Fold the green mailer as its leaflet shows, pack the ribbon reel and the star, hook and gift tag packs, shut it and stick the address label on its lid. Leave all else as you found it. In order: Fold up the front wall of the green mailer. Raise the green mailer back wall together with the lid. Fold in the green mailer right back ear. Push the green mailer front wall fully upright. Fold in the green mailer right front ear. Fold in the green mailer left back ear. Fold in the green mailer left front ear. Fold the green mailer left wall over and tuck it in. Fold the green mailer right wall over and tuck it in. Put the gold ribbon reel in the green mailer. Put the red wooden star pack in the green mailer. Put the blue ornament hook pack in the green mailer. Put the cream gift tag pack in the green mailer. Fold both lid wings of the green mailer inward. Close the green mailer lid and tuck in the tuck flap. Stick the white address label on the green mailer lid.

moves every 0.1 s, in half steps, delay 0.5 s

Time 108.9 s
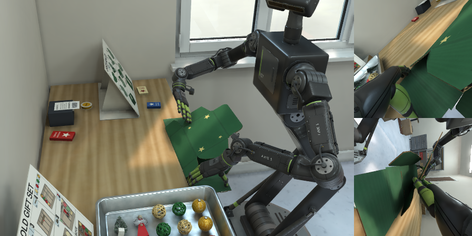C530 R504728648450572451559487420030t556604575i527644597m504653602r482645597l460623585e571685731 L539740547499600504600502492096t513521617i521385619m504386621r487384616l472387596e623682495

Lm495513503
Rt497501500
Rt499501500i505497502
Rt500501500i505498502
Rt498501500
Rt498501500i505499501
Ri504498502 Lm496512504
hold
Rt497501500
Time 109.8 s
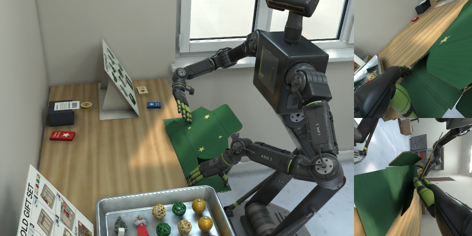C530 R504728648450572451559487420029t555604574i527643596m504653602r482645597l460623585e571685731 L539740547499600504600501492096t513521617i521385619m504386620r487384616l472387596e623682495

Ri504498503
Rt499500500
Rt499501500i505497504
Ri505497503 Lt507487505m495512504
Ri505498502
R498502496 Lm496511504
Rt499501499
Rt498501499 Lm496511503
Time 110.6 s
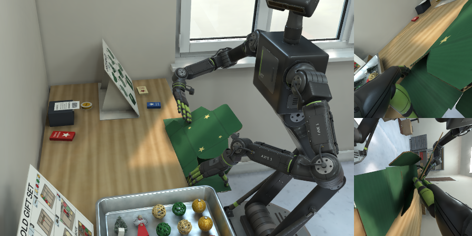C530 R504728648450572451559487420029t555604574i527643597m504653602r482645597l460623585e571685731 L539740547499600504600501492096t513521618i521385619m504385620r487384616l472387596e623682495

Ri505498501
Rt498501500 Lm495510503
hold
Ri505498503
Rt499500500i505498502
Rt499500500i505498502
hold
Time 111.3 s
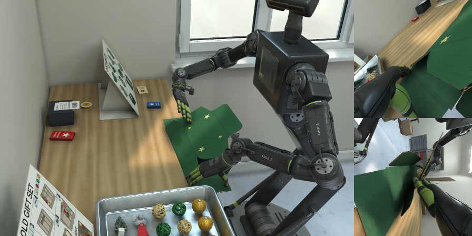C530 R504728648450572451559487420029t555604574i527643597m504653602r482645597l460623585e571686731 L539740547499600504600501492096t512521618i521385619m504386620r487384616l472387596e623682495

Rt499501500i505498502 Lm496509503
Rt498501500
Lt507488504
Rt499500500
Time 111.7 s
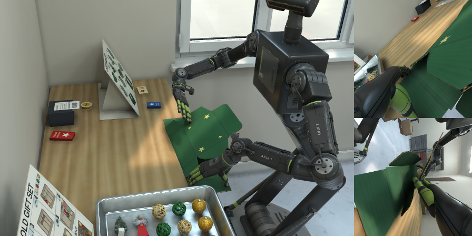C530 R504728648450572451559487420029t556604574i527643597m504653602r482645597l460623585e571686731 L539740547499600504600501492096t512521618i521385619m504386620r487384616l472387596e623682495

Rt498501500
hold
Lm495509504
Rt499501500
Rt499500500
Rt499500500
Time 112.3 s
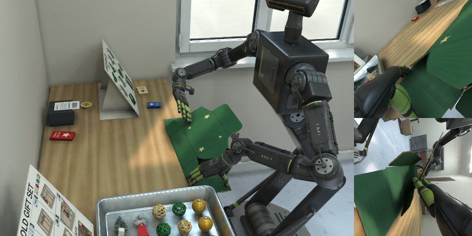C530 R504728648450572451559487420029t556604574i527643597m504653602r482645597l460623585e571686731 L539740547499600504600501492096t512521618i521385619m504385620r487384616l472387596e623682495

Rt497501500
hold
R497498499505502497500 Lt507489504
R496492500507504492500t498501499
R494488501507506487500t497501499i505499502 Lt507490504
R493484504507506483500 Lm496509503
R493482504508508480500t497501499i504499501
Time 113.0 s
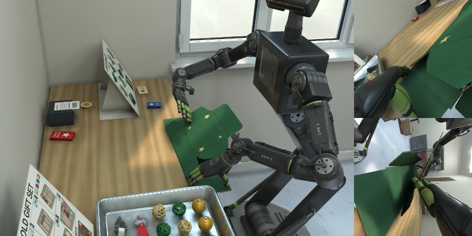C530 R504728648450572451559487420030t558603574i527643597m504653602r482645597l460623585e571686731 L539740547499600504600501492096t512521618i521385619m504385620r487384616l472387596e623682495

R492484502508508480500i504501499
R490484503506508481500t499501500i503501498
R487486502505508479500t499501500i502500500
R487490500504506478500t500501500i501500499
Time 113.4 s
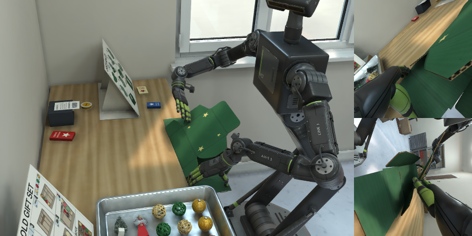C530 R504727648453576455555486418029t555604574i528643597m504653602r482645597l460623585e570684731 L539740547499600504600501492096t512521618i521385619m504385620r487384616l472387596e623682495

R486492498503506479500t499501500 Lm496508503
R483490497503508479500t499500500i500500499 Lt507490504
R483492497504508480500t500499500i499500500
R481492498504508480500t500499500i500499501 Lm496507503
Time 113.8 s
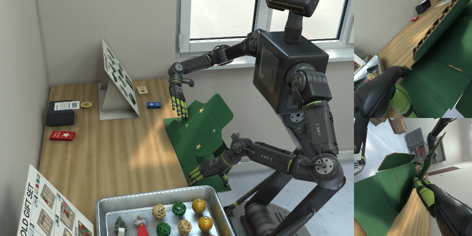C530 R502724650462584462547482414029t554604574i529643598m504653602r482645597l460623585e566682731 L539740547499600504600501493096t512521617i521385619m504385620r487384616l472387596e623682495

R481494498503508479500t501500500i500499501
R479496499503508479500i500500501
R477498503504508480500t501500500i500501500
R476500505504508482500i499501499
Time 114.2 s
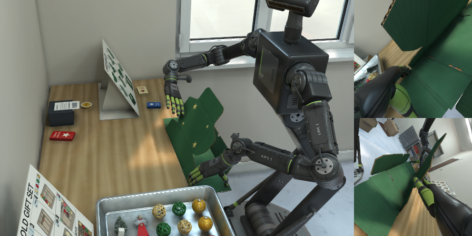C530 R500722650474590466539477411028t554605574i529643597m504653602r482645597l460623585e561681728 L539740547499600504600501493096t513521617i521385619m504385620r487384616l472387596e623682495

R476500510504510482500
R475498513504510482500i499501498 Lt506491504m496506503
R474498515505510484500i500500499
R477500516505510484500
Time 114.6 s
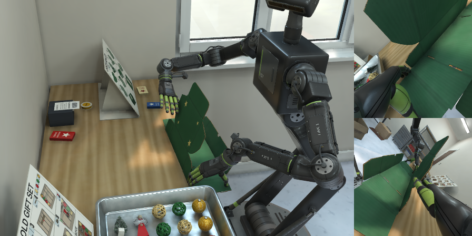C530 R496721651487594469529474408029t555604574i528643598m504653602r482645597l460623585e556681724 L539740547499600504600501493096t513521618i521385619m504385620r487384616l472387596e623682495

R480500519505510484500
R480498523505510488500
R481498525506510495500
R480498528508510498500 Lm496505503
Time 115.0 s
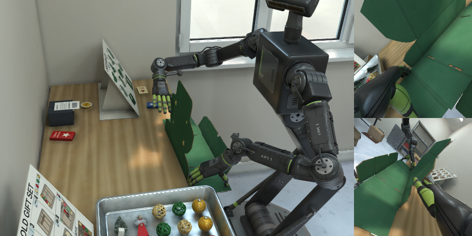C530 R492721654498596472519473406029t555604574i527643597m504653602r482645597l460623585e551681720 L539740547499600504600501493096t513521618i521385619m504385620r487384616l472387596e623682495

R482498531508510498500
R487498531509510496500
R490496534509510496500e501482515
R497492535510510497500
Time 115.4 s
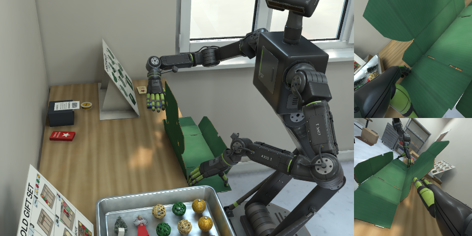C530 R488721658506596474510474404029t556604574i527643596m504653602r482645597l460623585e548679718 L539740547499600504600501493096t513521618i521385619m504386620r487384616l472387596e623682495

R503488537511512499500 Lm496504503
R511486535513512500500
R516484532513512500500
R517484525509510500500
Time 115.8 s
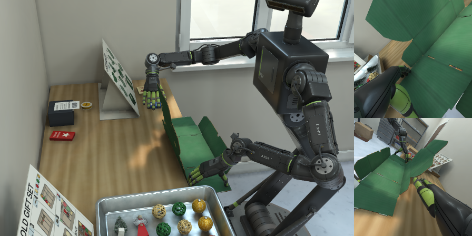C530 R484721666507598480501479402029t556604574i527643596m504653602r482645597l460623585e548677719 L539740547499600504600501493096t513521618i521385619m504385620r487384616l472387596e623682495

R513488516506506499500
R505494506
hold
hold
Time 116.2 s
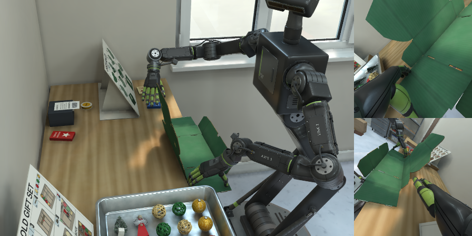C530 R485719675507599487492488401029t556604574i527643596m504653602r482645597l460623585e551673725 L539740547499600504600501493096t513521618i521385619m504385620r487384616l472387596e624682495

Lt506492503
Lm496504502
hold
hold
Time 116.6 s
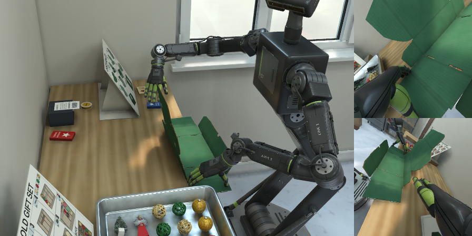C530 R488717680507599492487493401029t556604574i527643596m504653602r482645597l460623585e554670730 L539740547499600504600501493096t513521618i521385619m504385620r487384616l472387596e623682495

Lm496503502
hold
R496500496
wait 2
Lt506493504
hold
Lt506493503
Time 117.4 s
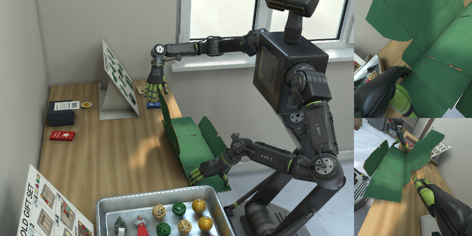C530 R488717680507599492487493401029t556604574i527643596m504653602r482645597l460623585e554670730 L539740547499600504600501493096t513521618i521385619m504385620r487384616l472387596e623682495

Rt506497501i499499501m500500501
Rt525476511i498496504m500497503r500499501
Rt529443527i496491508m500489506r502496503l502500500
Rt505412539i495489509m500483506r504490506l505501499 Lm496502503
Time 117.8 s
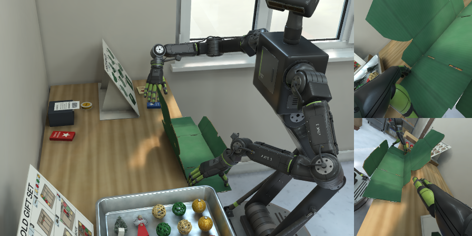C530 R487717680507599492487493401029t556604574i527643596m504653602r482645597l460623585e554670729 L539740547499600504600501493096t513521618i521385619m504385620r487384616l472387596e623682495

Rt461397530i496491506m500485502r504489505l507502499
Rt435415510i498495503r503494502l507501499
Rt448446493m500494499r502496501l504501499
Rt471474488r501497501
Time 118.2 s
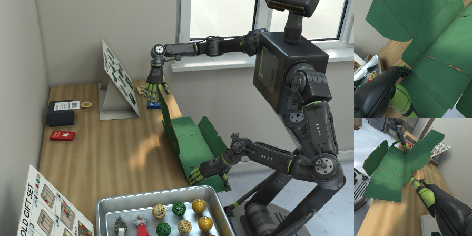C530 R487717680507599492487493401038t571593580i526641599m504651604r482645598l460623585e554670729 L539740547499600504600501493096t513521618i521385619m504385620r487384616l472387596e623682495

Rt489489492
Rt495496496 Lm496502502
Rt497499498
R497498495t499506505i500490508m500491508r500491508l503493509 L511532495
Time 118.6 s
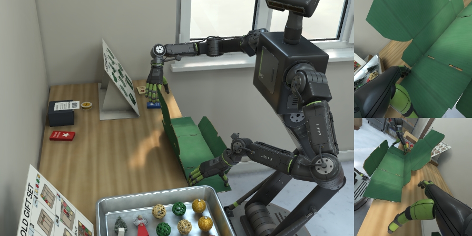C530 R487717680507599492488492401096t534480616i521630607m504634608r487634603l468624585e554670729 L539740547499600504600501493096t513521618i521385619m504385621r487384616l472387596e624682495

R493500490496498500500t500512509i500488510m500488510r500488510l503490511 L513520495500500496500m497502501
R488500486489496501500i500488510m500489510r500488510 L513504500500504496500
R485500483483492502500t500509506i500488508m500488508r500487509l501488510 L512486505497512495500
R486502480481490503500t500505504i500487508m500488508r500487508l500489508 L511474512496518497500t503498501m499505502
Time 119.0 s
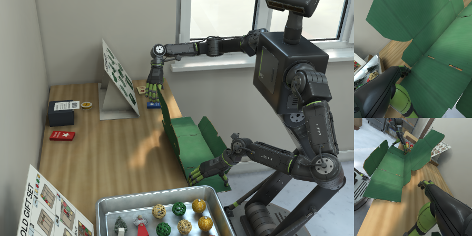C530 R487717680507599492487493401096t516464607i521630607m504630608r488631604l469625583e554670729 L539740547499600504600501493096t513521618i521385619m504385621r487384616l472387596e624682495

R487504479479490504500t500504503i500487507m500487506r500487505l500489508 L505474520498524501500t499504499m501503501
R491504478479490504500t500504502i500487504m500488503r500487503l500489506 L501484524500528500500t497506498m502499499
R492506475481490503500t500504502i500487502m500488501r500488501l500490505 L498490528500530500500t497505498m503498499
R491508473481490503500t500508504i500489500m500487500r500487500 L496494531500530500500
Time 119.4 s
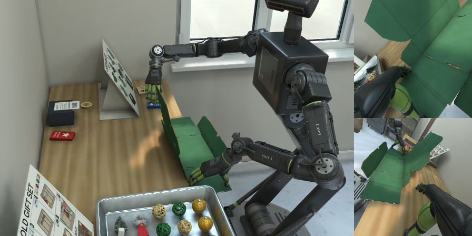C530 R485717677507599486490487401096t515474615i521618617m504619618r488619615l472614595e553672728 L541739547501600503599499490096t517516620i521385619m501383620r487385616l472387596e624681495

R494508474479490502500t500508504i500488500m500487500r500489500l500493503 L497494533500528500500m501499499
R498508474479490502500t500511504i500487500m500487500r500489500l500489502 L495494534498528501500t499501499
R500512473481492503500t500511502i500487500m500488500r500488500l500489501 L493496535499530503500
R502512472481492503500t500509501i500487500m500488500r500488500l500488500 L491496536501530502500
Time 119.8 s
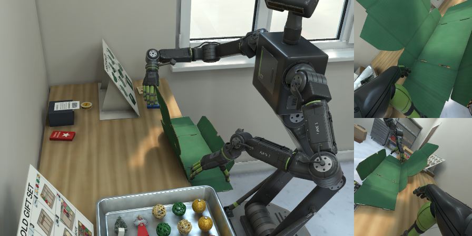C530 R482718672506596472498472404096t515481619i521601625m504603625r488602622l472599605e549675722 L541735552502600501596498471096t517519619i521385619m502386621r487385616l472387596e621679493

R503514470481490503500t500513500i500488500m500488500r500488500l500490500 L492498538500530500500
R503514470481490503500t500513500i500488500m500488500r500488500l500488500 L491500536500528500500
R506516468480490501500t500512500i500488500m500488500r500488500l500488500 L489500537500528500500
R510516466484490499500t500512500i500488500m500488500r500488500l500488500 L487500536500530500500
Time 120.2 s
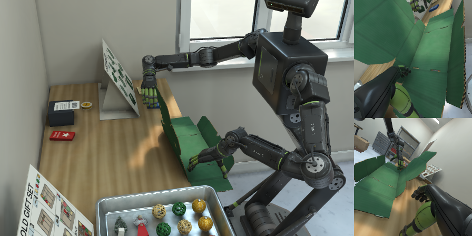C530 R481720667508591459504459409084t515489623i521587625m504589625r488589622l472589609e546679716 L540734558502600500588498453096t515520618i521385619m504385620r487385616l472387596e616680494

R512520462486490498500t500513500i500488500m500488500r500488500l500489500 L484500535500530500500
R512522462488490499500t500513500i500495500m500493500r500494500l500494500 L481502534500528500500
R514524461490492498500t500513500i500496500m500495500r500495500l500496500 L480502535501528502500
R516524461492492497500t500512500m500497500 L479502538501530502500
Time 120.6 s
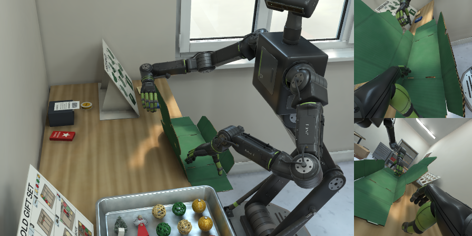C530 R481723659509583446512445417050t515506624i521570625m504572625r488572622l472572609e542682708 L538734567502600499574498433096t515521618i521385619m504385620r487385616l472387596e609683497

R516524461492492497500t500513500 L474502538500530500500
R513522464493494499500t500504499i500498499e470482437 L475502535500526500500
R513518473495494498500t501514495i500492497m500496498 L480502530500520500500
R512506485496496500500t500503500i500499500m500499500e468466436 L488500520500514500500
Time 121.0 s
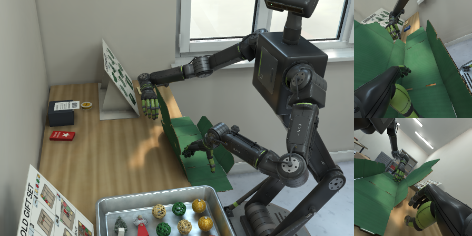C530 R483728651515577438517436425023t515521624i521558625m504559625r488560622l472560609e539684699 L533735575502600499557498418096t515521618i521385619m504385620r487385616l472387596e600686501

R510500493t501516496i500493498m500496499 L496498509
Rt503525489i499488495m500494497
Rt499497502i500504501m500502501
Rt500493503
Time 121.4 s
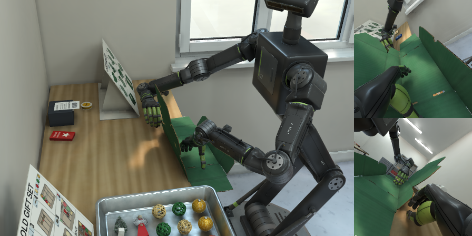C530 R486733643519573434520431430009t515533624i521556625m504557625r488558622l472559609e535684687 L528735583501600498539498408096t515521618i521385619m504385620r487385616l472387596e590688508

hold
L502500499
R505498502t500499500
R508498503 L501500497
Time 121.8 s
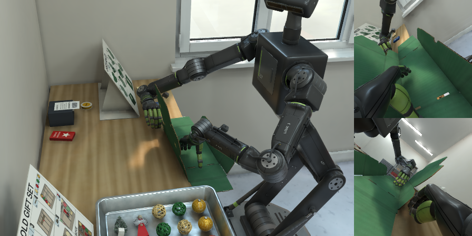C530 R487734641520572433521430431000t515545621i521552624m504552623r488558622l472559609e530679679 L526736584501600498534498406096t515521618i521385619m504385620r487385616l472387596e586688510

Re502502504
hold
hold
L503500501t500500501i500501501m500501501l500501501
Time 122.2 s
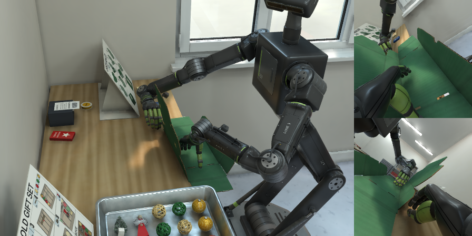C530 R487734641520572433521430431004t515537624i521557625m504557626r488558622l472559609e530679679 L526736584501600498535498406096t515521618i521385619m504385620r487385616l472387596e586688510

L503500501t500496503i500504503m500505503r500504503l500504503
L503502501i500505503l500505503
Lt500493504i500506504m500505503r500504503l500504503
Lt500494502i500503501m500501500r500505503l500504503
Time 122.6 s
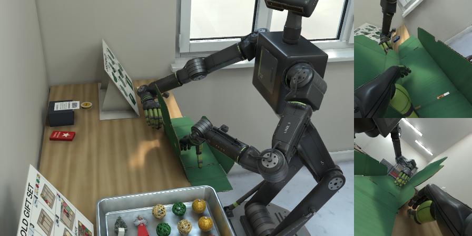C530 R487734642520572433521430431005t515537624i521557625m504557626r488558622l472559609e531679679 L526736584501600498535498406096t515521618i521385619m504385620r487385616l472387596e586688510

Lt500481504i500510503m500505501
Lt500499500i500502501m500502501
Lt500503500r500501500
hold
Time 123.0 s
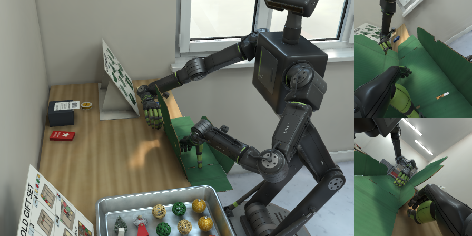C530 R487734642520572433521430431005t515537624i521557625m504557626r488558622l472559609e531679679 L526736584501600498535498406096t515519620i521388621m504389622r487387618l472391599e586688510

hold
hold
hold
hold
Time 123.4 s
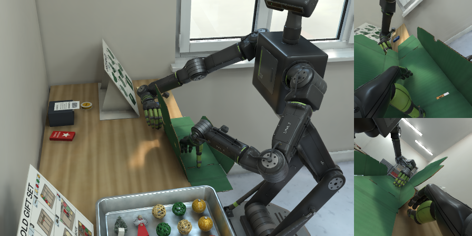C530 R487734642520572433521430431005t515537624i521557625m504557626r488558622l472559609e530679679 L526737584501600498535498406096t515508624i521394624m504393624r487392621l472394601e586688510

hold
L503496501
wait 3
L502504499
L502514499
L503520501
L503522501
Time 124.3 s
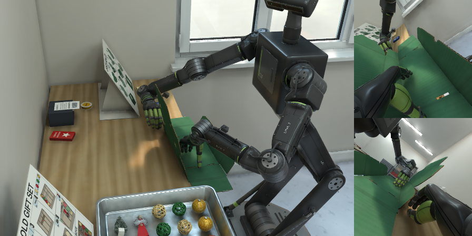C530 R487734642520572433521430431005t515537624i521557625m504557626r488558622l472559609e530679679 L526736584501600498535498406096t515514622i521393624m504392624r487392621l472395601e586688510

L504524498
L505524497
Lm499498502
Lm499497502
L505524497
